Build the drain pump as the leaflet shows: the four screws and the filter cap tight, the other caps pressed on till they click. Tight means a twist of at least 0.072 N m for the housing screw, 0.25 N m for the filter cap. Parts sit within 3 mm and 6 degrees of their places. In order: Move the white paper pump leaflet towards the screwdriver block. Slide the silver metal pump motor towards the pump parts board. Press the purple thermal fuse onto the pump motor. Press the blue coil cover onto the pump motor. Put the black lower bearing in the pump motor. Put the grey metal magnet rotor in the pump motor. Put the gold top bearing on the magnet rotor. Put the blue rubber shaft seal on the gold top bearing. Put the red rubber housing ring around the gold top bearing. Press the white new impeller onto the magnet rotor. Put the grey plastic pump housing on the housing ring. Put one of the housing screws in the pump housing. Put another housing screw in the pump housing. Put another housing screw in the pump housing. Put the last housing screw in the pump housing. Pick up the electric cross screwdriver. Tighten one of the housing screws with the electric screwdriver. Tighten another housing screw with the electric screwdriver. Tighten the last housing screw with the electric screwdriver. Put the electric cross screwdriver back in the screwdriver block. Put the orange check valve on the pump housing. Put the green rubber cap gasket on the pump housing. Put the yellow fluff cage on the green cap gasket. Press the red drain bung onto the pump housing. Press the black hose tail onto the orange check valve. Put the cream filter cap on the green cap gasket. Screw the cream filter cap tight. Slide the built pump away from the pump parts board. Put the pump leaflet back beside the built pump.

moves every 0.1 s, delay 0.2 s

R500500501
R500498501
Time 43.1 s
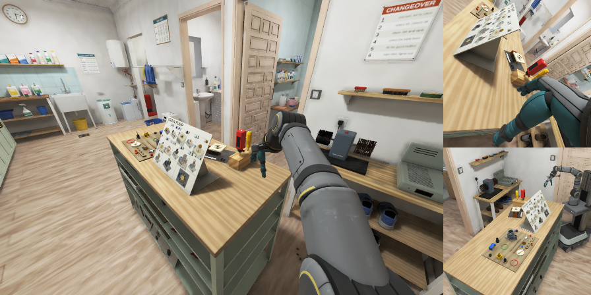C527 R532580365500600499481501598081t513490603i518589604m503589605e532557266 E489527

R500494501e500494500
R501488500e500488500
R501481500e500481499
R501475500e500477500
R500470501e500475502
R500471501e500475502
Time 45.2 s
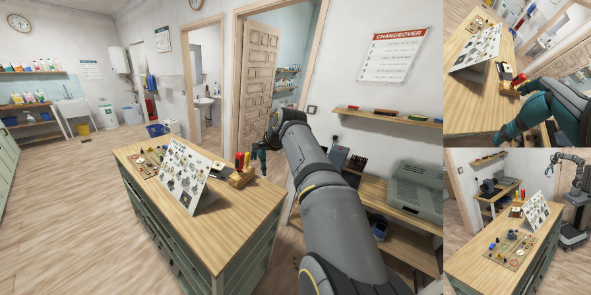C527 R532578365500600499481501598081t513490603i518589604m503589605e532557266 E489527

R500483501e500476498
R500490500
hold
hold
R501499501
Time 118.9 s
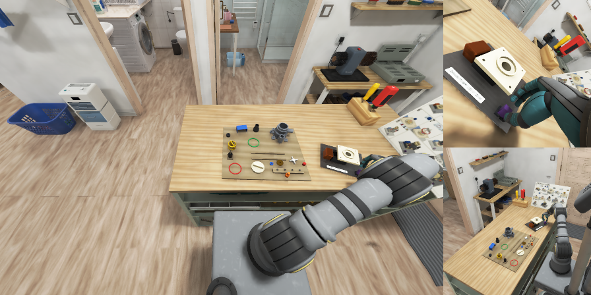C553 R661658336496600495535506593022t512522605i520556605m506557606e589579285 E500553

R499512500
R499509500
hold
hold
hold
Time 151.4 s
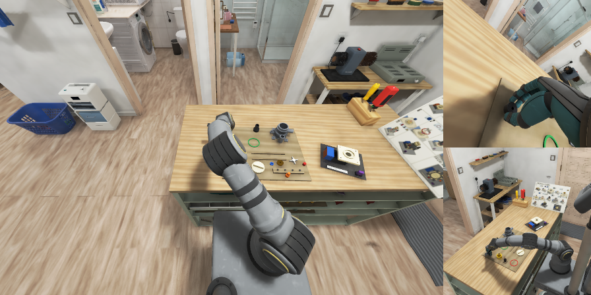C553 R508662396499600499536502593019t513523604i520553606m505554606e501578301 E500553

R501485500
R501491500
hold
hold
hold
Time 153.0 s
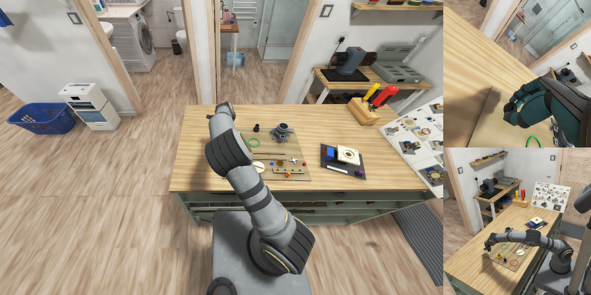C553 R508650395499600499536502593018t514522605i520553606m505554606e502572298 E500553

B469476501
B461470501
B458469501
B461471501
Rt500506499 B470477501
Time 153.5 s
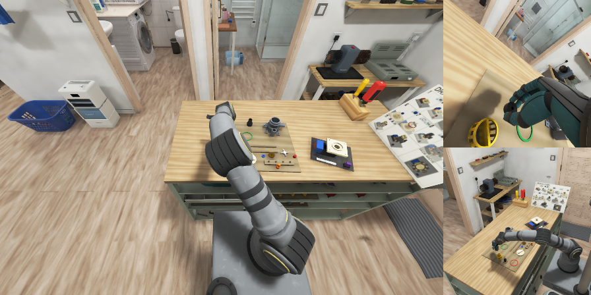C553 R508650395499600499537502593018t514522605i520553606m505554606e501572300 E500553

B482486501
hold
hold
hold
hold
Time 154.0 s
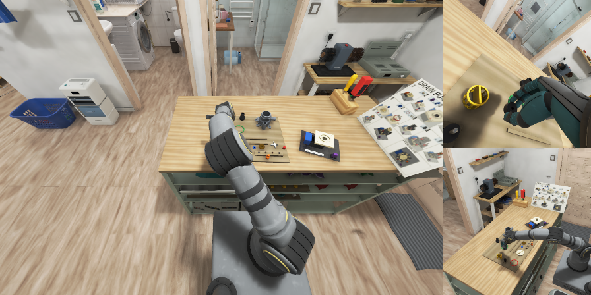C553 R508650396498600499536502593019t514522605i520553606m505554606e502572299 E500553

hold
hold
hold
R509493499
R520487497
R536485495500501500500
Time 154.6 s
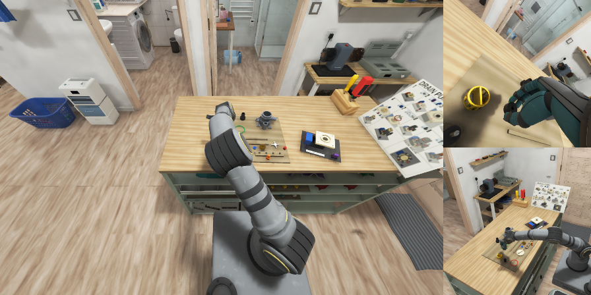C553 R508650395499600499537502593019t514522605i520553606m505554606e502572298 E500553

R550489493
R559494493500502500500
R563498493500503500500
R564500492500504500500
R564501492
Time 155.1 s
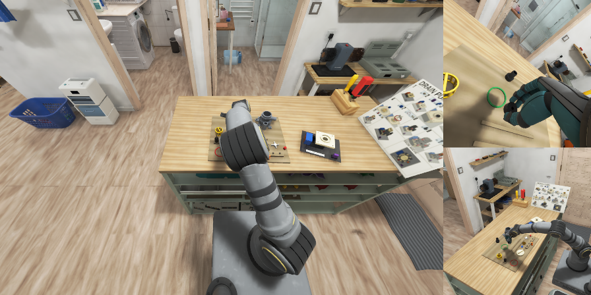C553 R527645393499600499538501593018t514522605i520553606m505554606e510566297 E500553

R564501491500503500500
R564501491500503500500
R563500491500503499500
R563500490
R563499491500502500500
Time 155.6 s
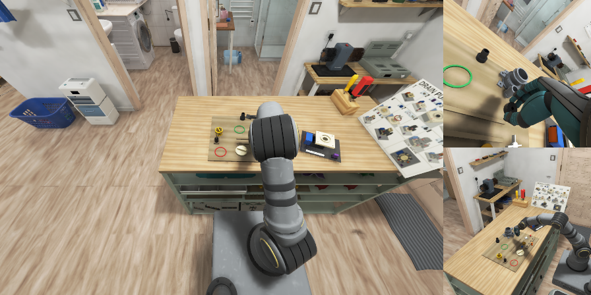C553 R555646390498600499542501591018t513523605i520553606m505554606e524561299 E500553

R563499491500503500500t499506498
R563499492500503500500
R563500492500503500500
R564501492
R565502492501502500500
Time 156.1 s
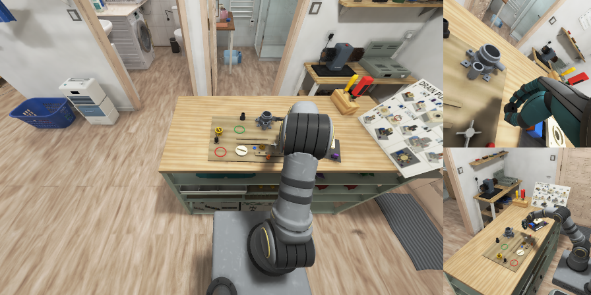C553 R580646386499600499546501589018t513523604i520553606m505554606e540560300 E500553

R564501492501503500500
R561500491
R557501492500503499500
R554502492500504499500
R549505493t502506499
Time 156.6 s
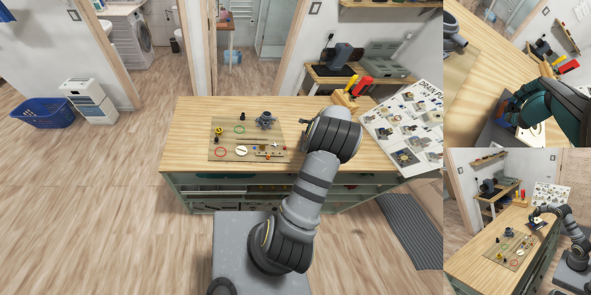C553 R611646382499600499549501587018t512523604i520553606m505554606e556565302 E500553

R543508494
R533511495
R524512497
R513509498501500500500
hold
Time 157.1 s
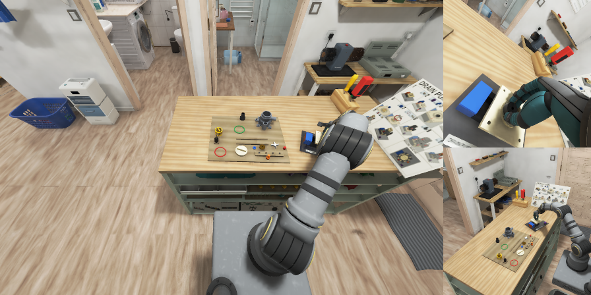C553 R629649379499600499552501585018t513523604i520553606m505554606e567572303 E500553

hold
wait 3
R499500501
R498500501
hold
hold
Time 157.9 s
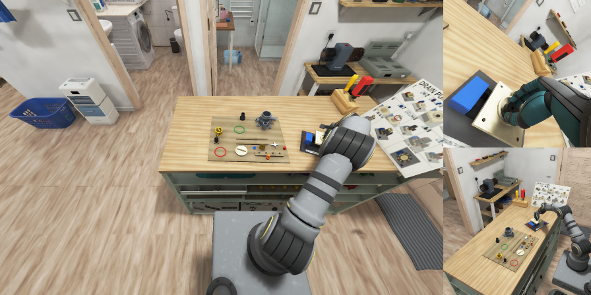C553 R632651379499600500552501585018t513523604i520553606m505554606e570574303 E500553

hold
R501499500497500496500
R502499501494500492500
R502499502493500489500
R501500502493500489500
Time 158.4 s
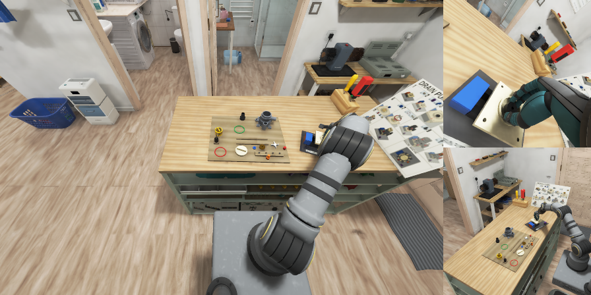C553 R632651379500600499552501585018t513523604i520553606m505554606e569574304 E500553

R501500501495500492500
R501501501
R501502500
hold
R500502500501500501500
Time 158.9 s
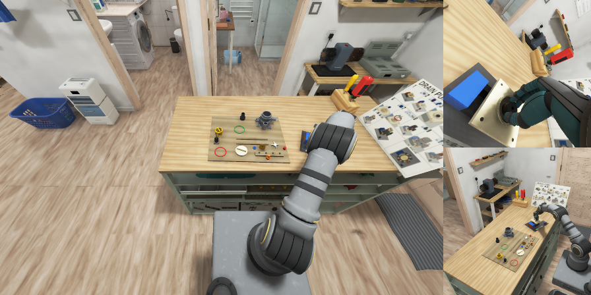C553 R633651379513599490552501585018t513523604i520553606m505553606e564575308 E500553

R499501501502500503500
R500501500502500504500
R500501500503500505500
R500501500504500506500
R501501500504500507500
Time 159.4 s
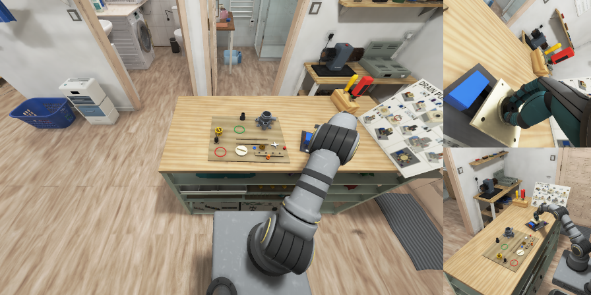C553 R633652380511599492552501585018t513523604i520553606m505553606e565576307 E500553

R502500499504500508500
R503500499504500507500
R502500499503500505500
hold
hold
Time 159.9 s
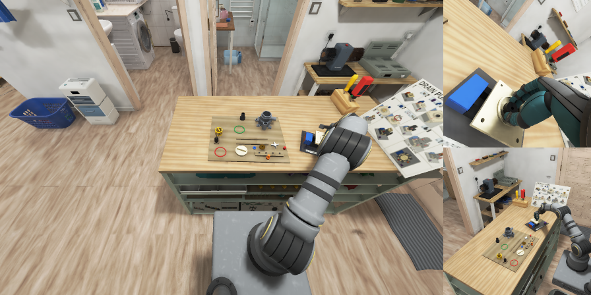C553 R633652379501600498552501585018t514522604i520553606m505553605e570576304 E500553

hold
R500498500
R500496500
R500494500
R500493501t499506498
hold
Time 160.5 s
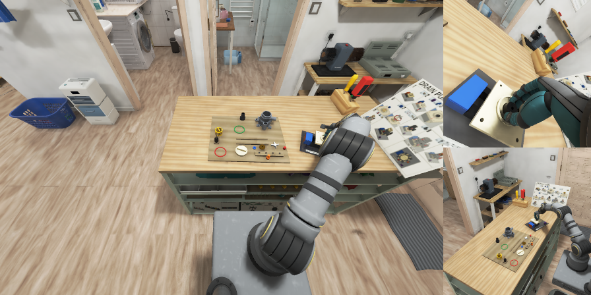C553 R633652379499600499552501586018t514522604i520553606m505553605e571576303 E500553

R500497501
hold
hold
hold
R499500500499500497500
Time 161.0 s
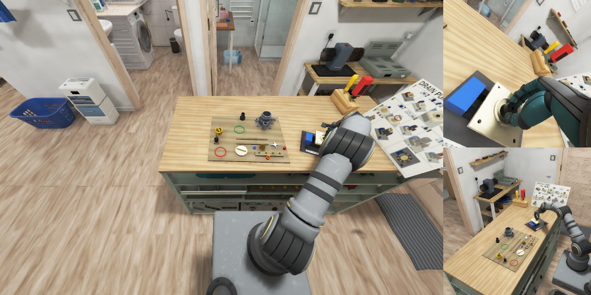C553 R633650379499600499552501586018t512523604i520553606m505553606e571575303 E500553

R498501500497500494500
R497502500495500492500
R497502500495500492500
R498502500495500492500t502506499
R498501501495500492500
R499502501
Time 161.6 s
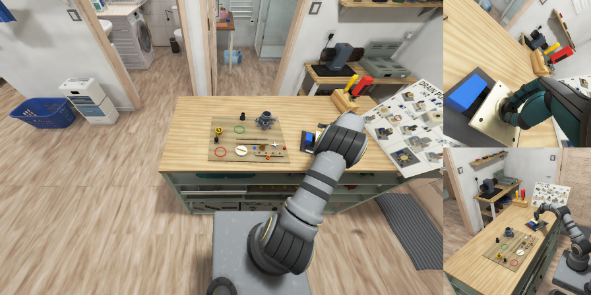C553 R633651379507600495552501586018t512523604i520553606m505553606e567575305 E500553

hold
R501502500
R500502500
R500502500501500501500
R499502500502500502500
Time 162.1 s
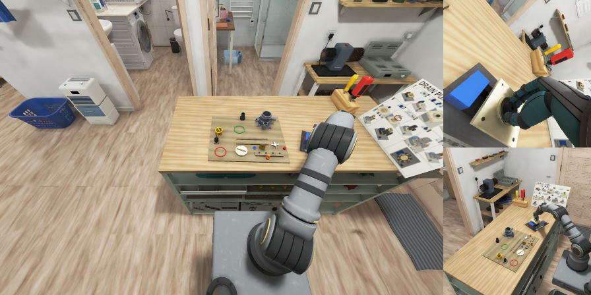C553 R633651379514599490552501586018t514523604i520553606m505553606e564575308 E500553

R499501500503500504500
R499501500503500505500
R500501499503500506500
R501501499504500507500
R502501499504500508500
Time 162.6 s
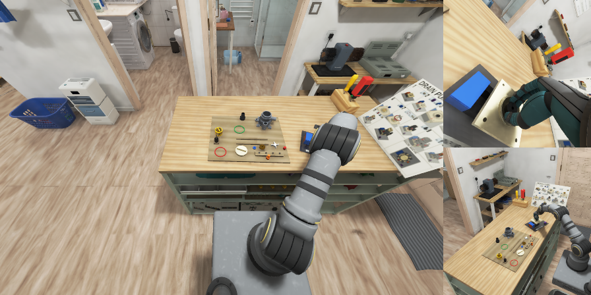C553 R632652380510599493552501586018t513523604i520553606m505553606e566575307 E500553

R502501499504500507500
R502501499503500505500
hold
hold
hold
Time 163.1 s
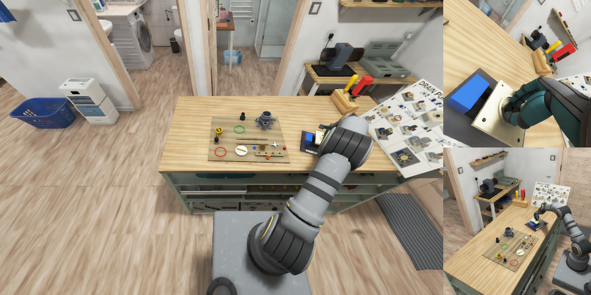C553 R633653379500600499552501585018t514523604i520553606m505554606e571576304 E500553

Rt500504499i500497499m500498499
Rt500501500i500499500m500499500
Rt500499500i500501500m500501500
Rt500498500i500502500m500502500
Rt500497500i500503500m500503500
Rt500496500i500504500m500503500
Rt500492500i500508500m500508500
Rt499491501i500510500m500509500
Rt499489502i500510501m500509501
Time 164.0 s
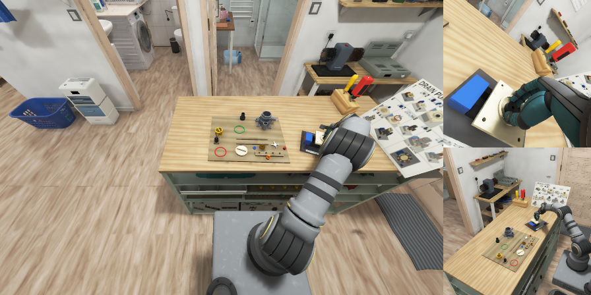C553 R633653379499600499552501586019t514523603i520554605m505555605e571576304 E500553

Rt499488502i500510501m500509502
R501500501t499486502i501510501m500510502
R501494501t499484502i501511501
R501486501t499483501i501511501m500511502
R500478500t499485500i501508501m500507501
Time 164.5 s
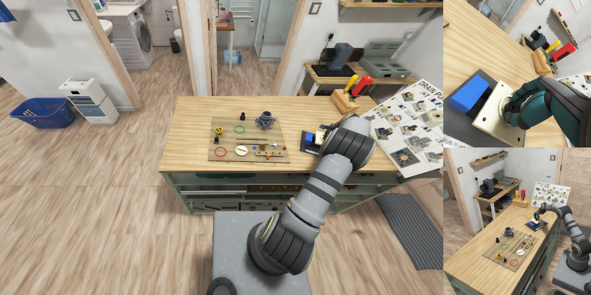C553 R633652379499600499552501585024t513522604i519558604m505559604e571576304 E500553

R500471500t500501500i500497500m500498500
R500478500t500508500i500494500m500494500
R501488500t500509500
Rt500506500
hold
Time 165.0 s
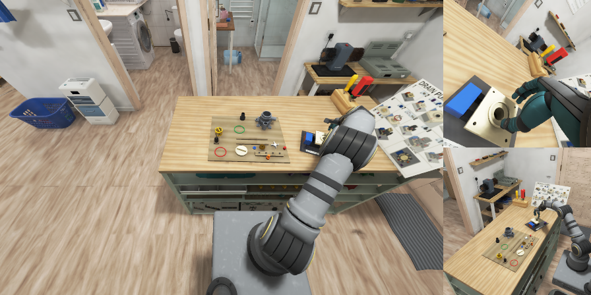C553 R633643379499600499552501586038t512513605i520563605m505563606e569573302 E500553

hold
R490494501t500502500i500498500m500499500
R479488501
R462487502i500499500e472478496
R448492502
R439497501
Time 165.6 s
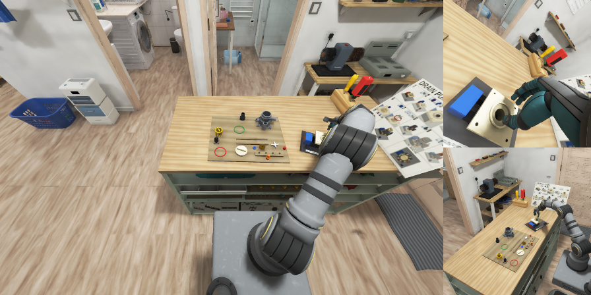C553 R630641379499600499552501585030t513518605i520560605m505561606e567570301 E500553

R436501501
R435502501
R435502502
R436502502
R438502502
